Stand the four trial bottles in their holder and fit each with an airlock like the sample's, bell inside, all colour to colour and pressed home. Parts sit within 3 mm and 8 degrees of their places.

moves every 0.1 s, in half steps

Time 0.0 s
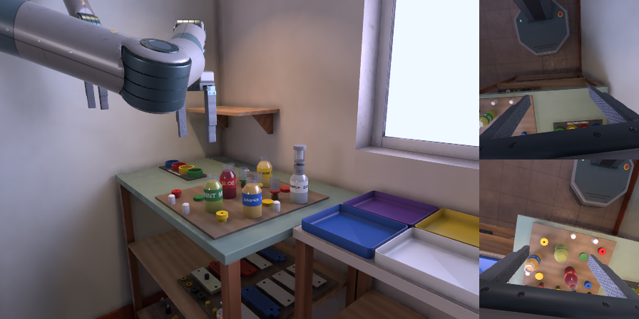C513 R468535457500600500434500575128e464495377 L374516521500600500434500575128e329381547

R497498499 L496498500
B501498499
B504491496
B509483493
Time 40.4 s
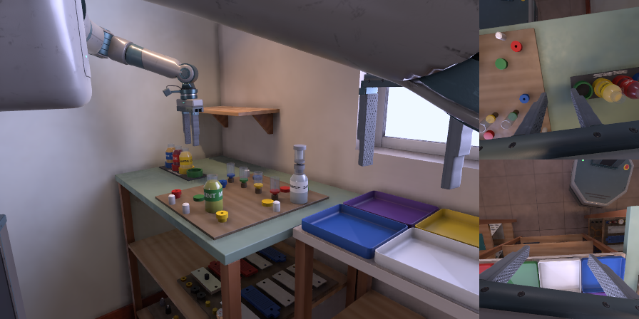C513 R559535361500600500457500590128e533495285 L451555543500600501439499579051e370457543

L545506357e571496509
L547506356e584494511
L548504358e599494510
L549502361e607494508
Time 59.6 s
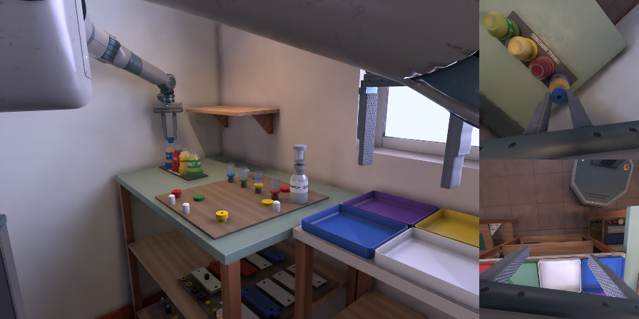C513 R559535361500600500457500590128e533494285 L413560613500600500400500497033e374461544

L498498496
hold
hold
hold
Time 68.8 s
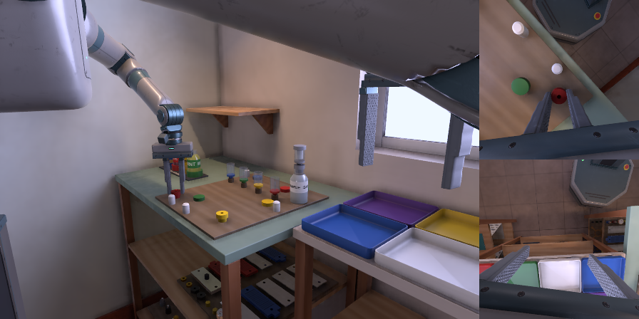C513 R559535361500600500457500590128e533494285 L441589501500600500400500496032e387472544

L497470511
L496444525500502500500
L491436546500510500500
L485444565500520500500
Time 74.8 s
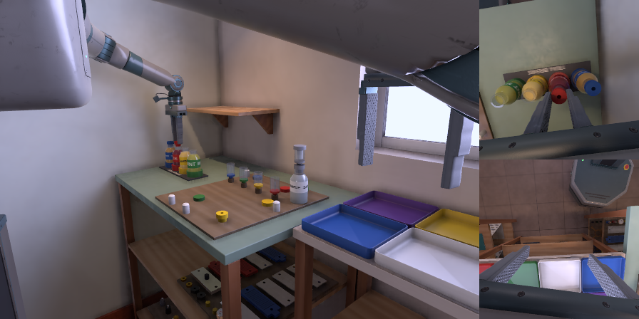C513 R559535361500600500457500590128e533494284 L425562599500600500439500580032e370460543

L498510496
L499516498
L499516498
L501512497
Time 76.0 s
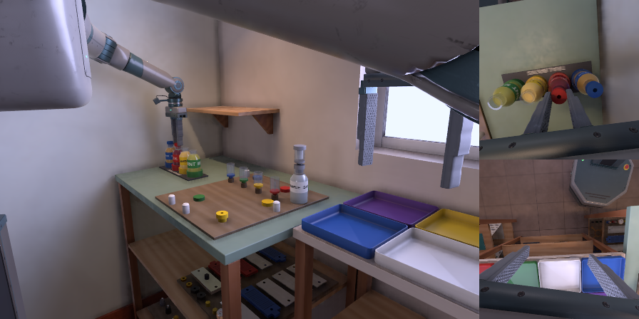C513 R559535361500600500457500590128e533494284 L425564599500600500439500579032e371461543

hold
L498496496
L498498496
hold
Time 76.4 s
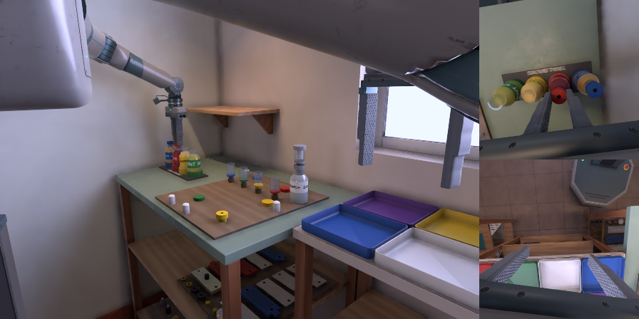C513 R559535361500600500457500590128e533494284 L425564599500600500439500580032e370461543

L498498496500500500518
hold
hold
hold
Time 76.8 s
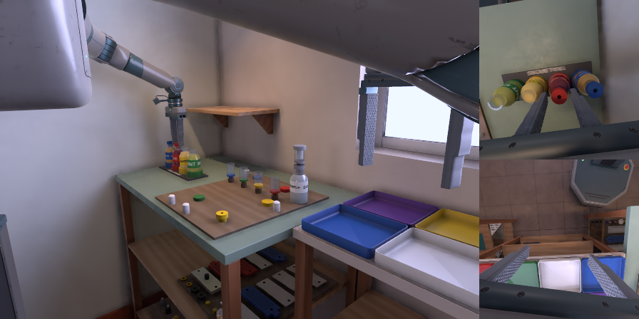C513 R559535361500600500457500590128e533494284 L425564599500600500439500580050e371461543

hold
hold
hold
L500466496
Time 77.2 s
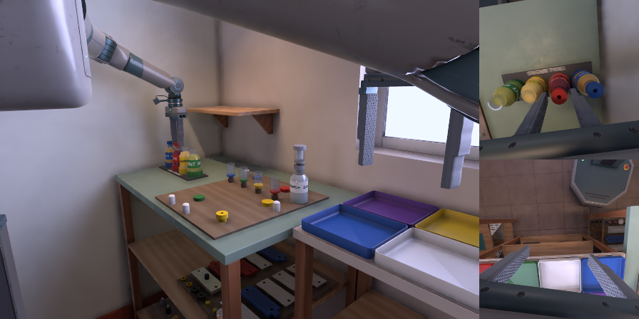C513 R559535361500600500457500590128e533494284 L425564599500600500439500580050e371461543

L503436489
L509412475
L515410453
L527430424
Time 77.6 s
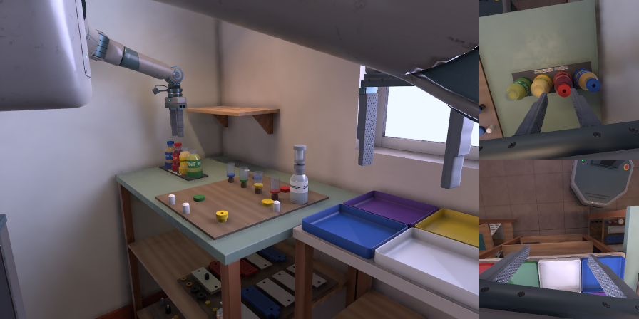C513 R559535361500600500457500590128e533494284 L426552595500600500439500579050e365459542

L537460400
L546492384
L551512376
L552522369
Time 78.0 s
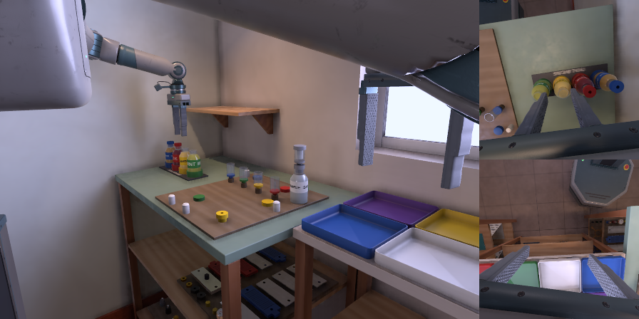C513 R559535361500600500457500590128e533494284 L434550577499600501439499579050e360458541

L551524365
Re503500501 L549526361e519498506
Re501508506 L549526359e530498509
L551526360e542498511
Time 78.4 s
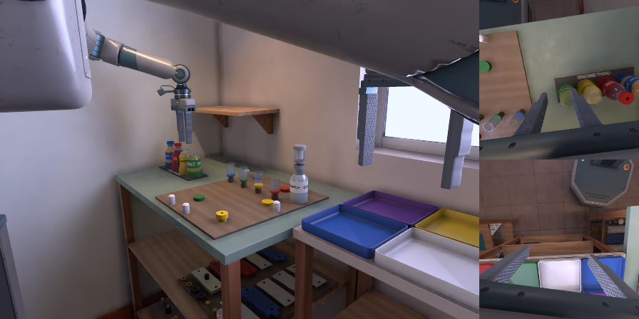C513 R559535361500600500457500590128e533494284 L442555555500600501439499579050e363459541

L551526360e553500514
L549530364e563500516
L548530367499500498505
L544530369
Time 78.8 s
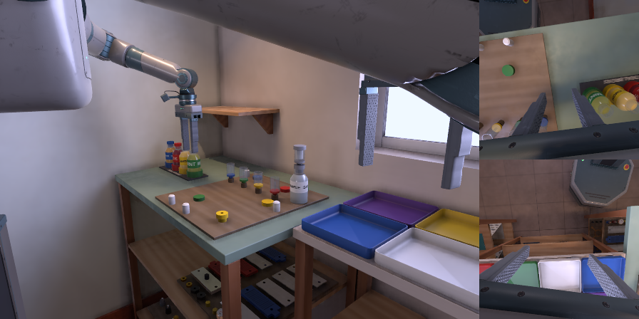C513 R559535361500600500457500590128e533495285 L450560534500600501439499579055e372459544

L545528370499500498496
L547528369
L551526372e613514507
L551528372e624518501
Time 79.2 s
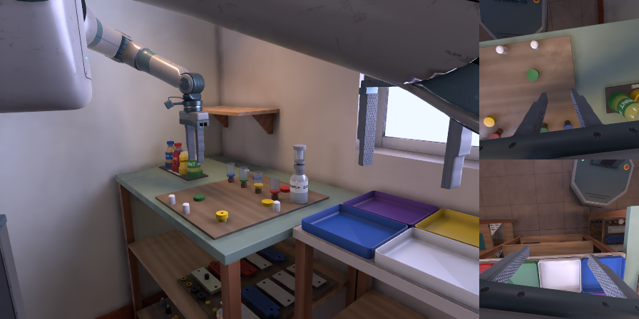C513 R559535361500600500457500590128e533495285 L458565513500600501439499579051e387461545

L551528372e630520495
L550526370e633524489
L551524367497500499504
L550526366
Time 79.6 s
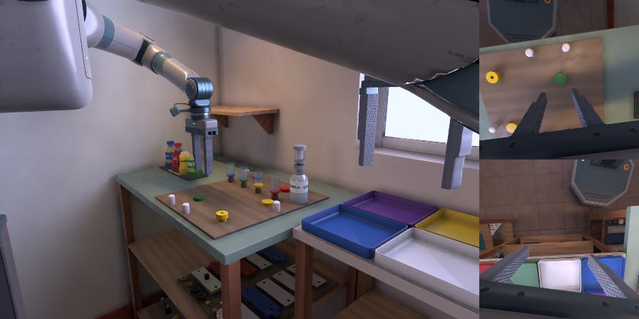C513 R559535361500600500457500590128e533495285 L467569493500600501439499579055e408464544

L550528363
L554528366e642548452
L555530367e642546443
L554532366e640552430
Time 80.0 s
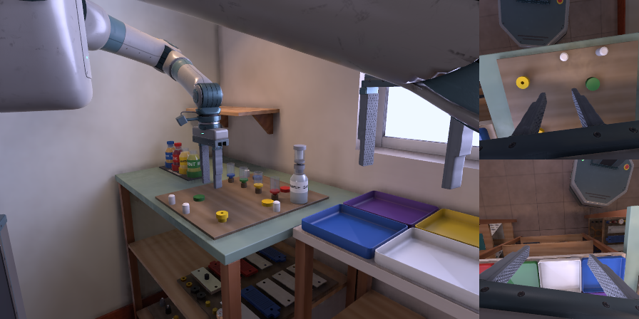C513 R559535361500600500457500590128e533495285 L475573474500600500439500579055e431472537

L550536366499500498503e632558421
L542536381e610554426
L532530405499500498495
L519518439
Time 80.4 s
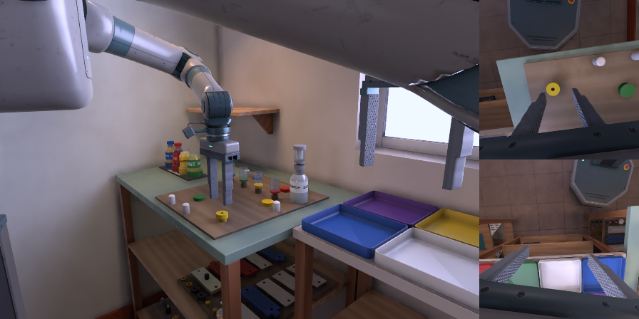C513 R559535361500600500457500590128e533495285 L482579454500600500439500579057e450480525

hold
L501502490
hold
hold
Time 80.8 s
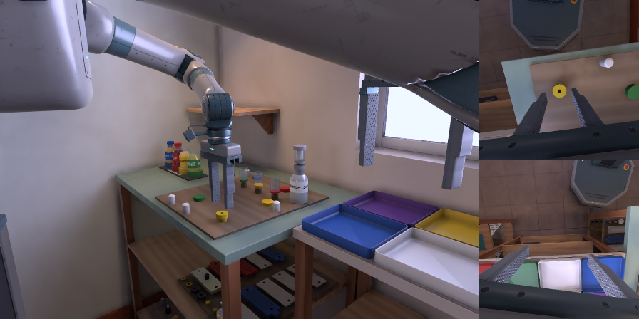C513 R559535361500600500457500590128e533495285 L484581450500600500439500579054e453482523

hold
hold
hold
hold
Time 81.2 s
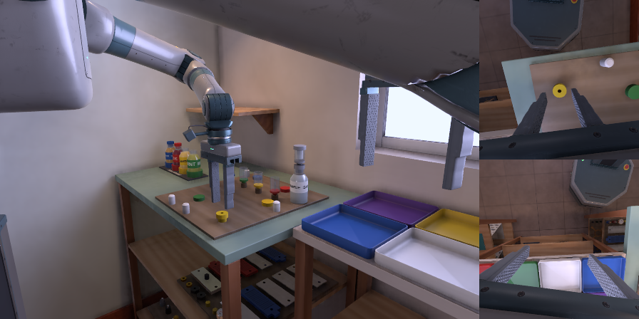C513 R559535361500600500457500590128e533495285 L484581450500600500439500579054e453482523

hold
L495500503
hold
hold
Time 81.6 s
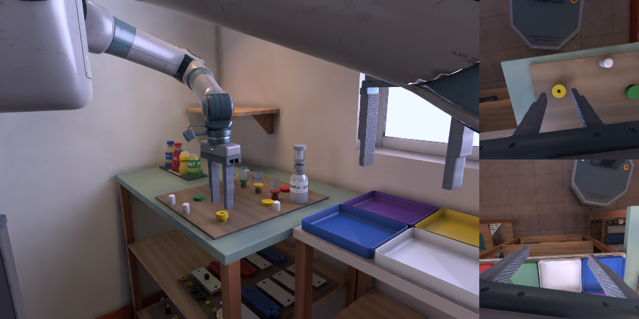C513 R559535361500600500457500590128e533495285 L484581451500600500439500579054e452482523

hold
hold
L496516500
L494532501
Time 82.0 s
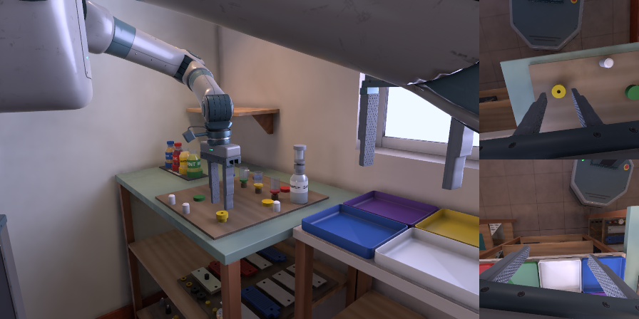C513 R559535361500600500457500590128e533495285 L483582451500600500439500579054e452483523

L493544499
L494542501
L496528500
hold
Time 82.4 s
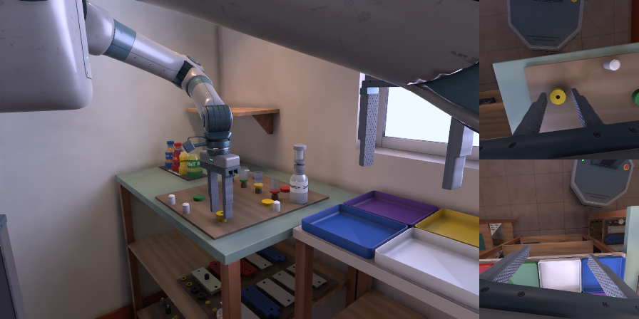C513 R559535361500600500457500590128e533495285 L483588451500600500439500579054e451487522

hold
hold
L498500501500500500474
hold
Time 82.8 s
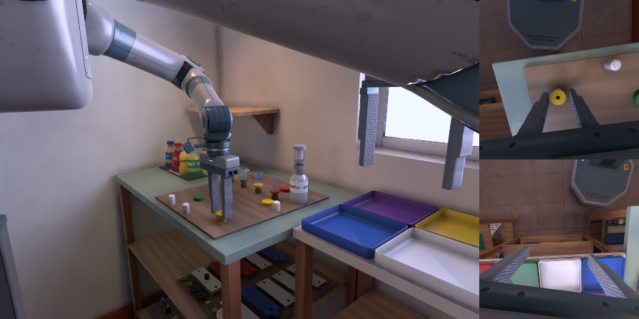C513 R559535361500600500457500590128e533495285 L483589451500600500439500579033e451488522

hold
hold
hold
L496500502500500500494
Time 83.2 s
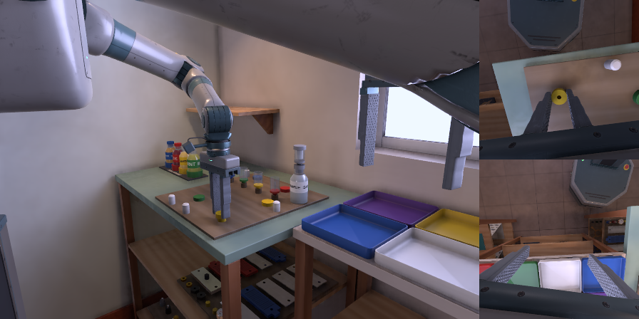C513 R559535361500600500457500590128e533495285 L483588451500600500439500579033e451488522

hold
hold
L489482522
L479464546e470460532
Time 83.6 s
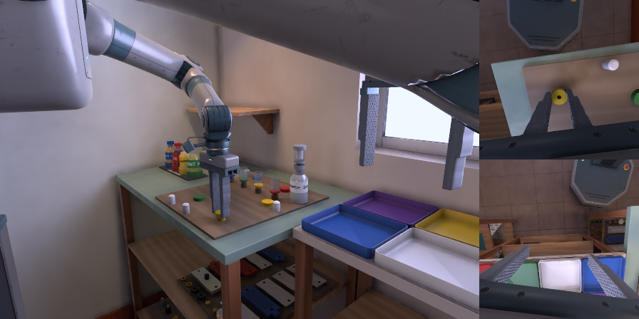C513 R559535361500600500457500590128e533495285 L482587452500600500439500579033e451487523

L472454574
L463456595
L458458614
L453460626e383440566
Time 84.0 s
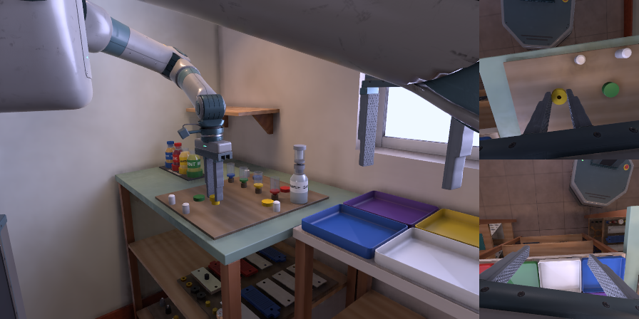C513 R559535361500600500457500590128e533495285 L477580468500600500439500579033e439479532

L449460635e372440561
L446462639e368438554
L447464636
L451464636
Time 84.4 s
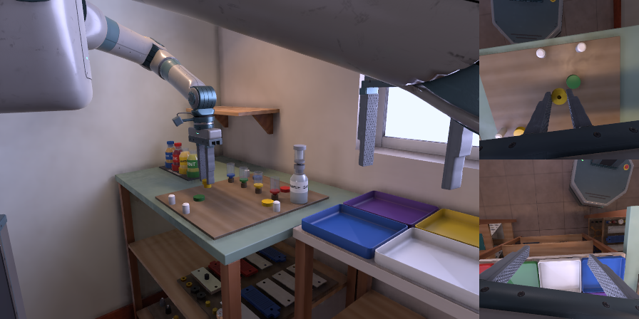C513 R559535361500600500457500590128e533495285 L469575490501600499439501579033e417469542

L452464638
L451460641
L448460638e378462510
L446458634
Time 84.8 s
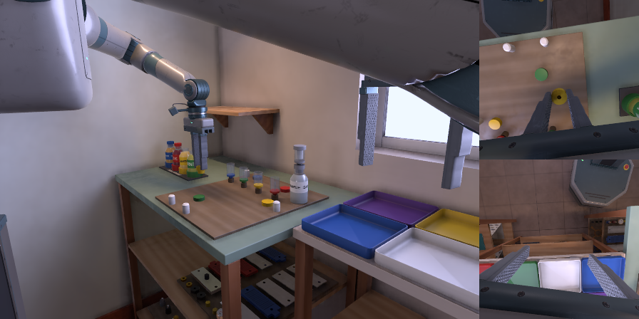C513 R559535361500600500457500590128e533495285 L461569513500600499439501579033e395463545

L446458634
L446456634
L448460638
L451462639
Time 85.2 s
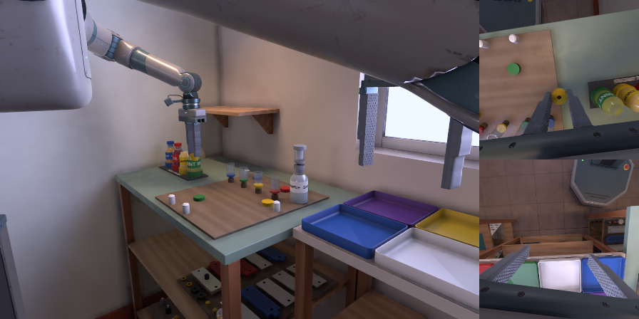C513 R559535361500600500457500590128e533495285 L453562535500600499439501579033e377459544

L449464640
L449464640
L446464643
L444466644
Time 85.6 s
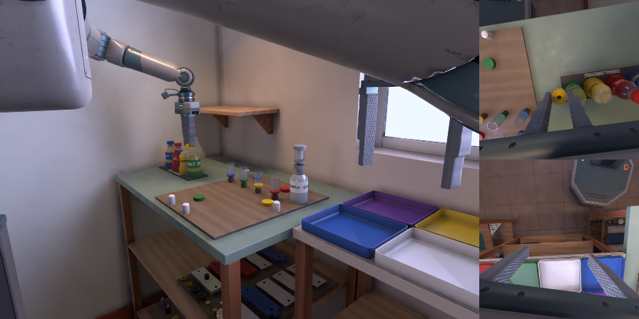C513 R559535361500600500457500590128e533495285 L445557558500600499439501579033e367459543

L444474640e485494497
L445484633e496494500
L454504612e509496504
L464520588e521502505
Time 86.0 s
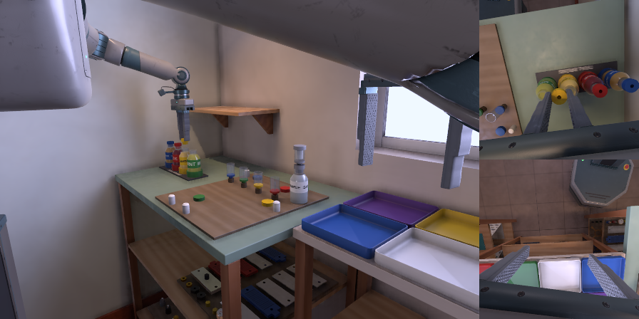C513 R559535361500600500457500590128e533495285 L436555579501600499439501579033e365458542

L478520555e521502505
hold
hold
hold
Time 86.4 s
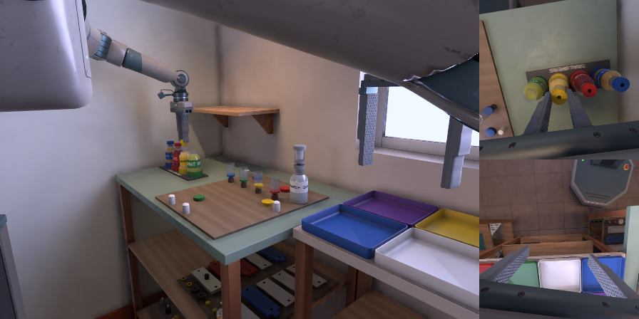C513 R559535361500600500457500590128e533495285 L434558584500600500439500579033e367458542

hold
hold
L499498498
hold
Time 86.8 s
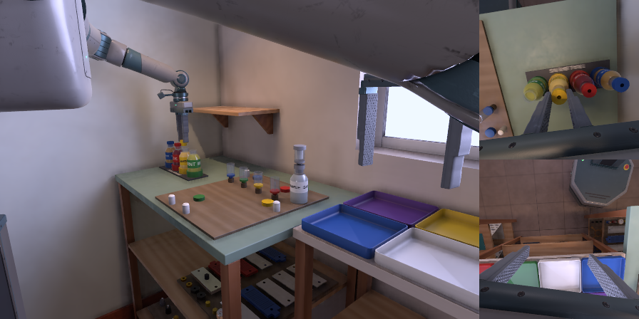C513 R559535361500600500457500590128e533495285 L434558584500600500439500579033e367458542

L502502499
L503506501
L503510501
L502510499
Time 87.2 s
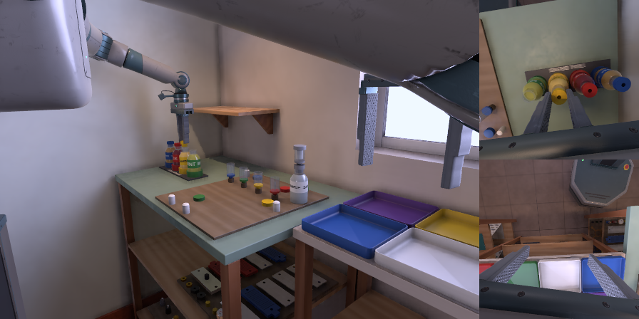C513 R559535361500600500457500590128e533495285 L435559585500600500439500579033e368459543

hold
hold
hold
hold
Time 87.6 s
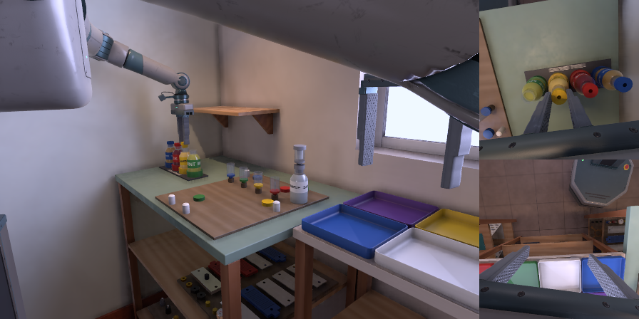C513 R559535361500600500457500590128e533495285 L435560585500600500439500579033e368459543

hold
hold
L502496495
hold
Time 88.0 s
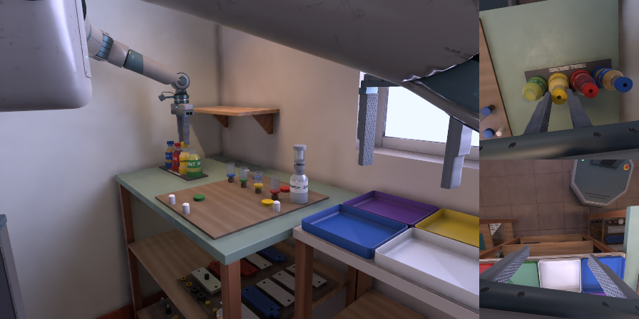C513 R559535361500600500457500590128e533495285 L435560584500600500439500579033e368459543

hold
hold
hold
L500502496
